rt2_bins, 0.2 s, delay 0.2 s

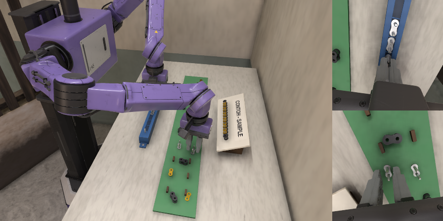R 587 -229 34, 0 0 -100, -100 7 0, 22. L 384 -27 65, 0 0 -100, -100 -10 0, 4. Base. Camera 656 -802 643, -22 75 -62, 96 28 0

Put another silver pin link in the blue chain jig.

0 128 128 128 128 128 128 195 128 128 126 128 128 128 255 128 128 128
